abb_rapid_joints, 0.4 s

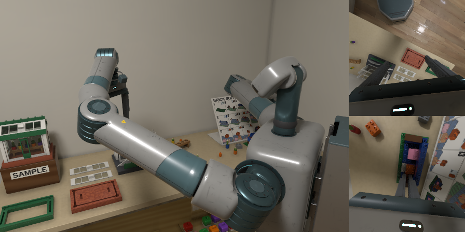R joints 105 35 103 86 -104 -70 6, 286 -812 855, 1 0 -100, 84 -54 1, 9. L joints 112 16 -83 67 105 -110 55, 668 82 1164, 0 0 -100, 0 100 0, 128. Torso joints 627. Base. Camera -84 763 1561, 53 -77 -35, -83 -55 -2
T_ROB_R: MoveAbsJ [105.2,34.7,102.6,85.8,-104.2,-70.2,6.1], vmax, fine, tool0;
T_ROB_R: g_MoveTo 8.6;
T_ROB_L: MoveAbsJ [111.9,15.8,-82.8,67.3,105.1,-109.8,55.5], vmax, fine, tool0;
T_ROB_L: g_MoveTo 128.0;
Set_torso [626.8];
Set_base [0.0,0.0,0.0];

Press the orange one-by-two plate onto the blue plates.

T_ROB_R: MoveAbsJ [104.4,35.1,103.9,85.5,-103.9,-69.4,6.1], vmax, fine, tool0;
T_ROB_R: g_MoveTo 0.3;
T_ROB_L: MoveAbsJ [111.9,15.6,-82.8,67.2,105.1,-109.8,55.5], vmax, fine, tool0;
